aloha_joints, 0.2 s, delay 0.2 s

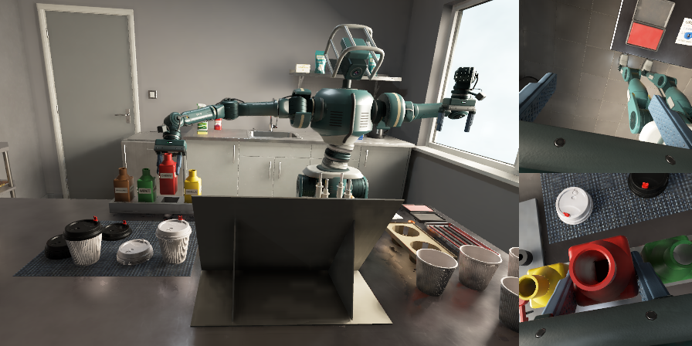R joints 114 97 -121 55 -61 57 -50, 366 -751 154, 58 0 -81, -1 -100 0, 56. L joints 14 94 20 124 114 -115 40, 279 380 342, 0 0 -100, 0 -100 0, 110. Torso joints 507. Base. Camera 1460 -498 467, -96 8 -27, 7 100 5
[0.246, 1.640, 0.353, 2.165, 1.993, -2.013, 0.696, 1.00, 1.992, 1.698, -2.118, 0.968, -1.067, 0.991, -0.880, 0.51, 0.507, 0.000, 0.000, 0.000]

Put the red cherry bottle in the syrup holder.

[0.245, 1.639, 0.353, 2.165, 1.993, -2.014, 0.696, 1.00, 1.978, 1.693, -2.147, 0.964, -1.030, 0.963, -0.900, 0.42, 0.507, 0.000, 0.000, 0.000]
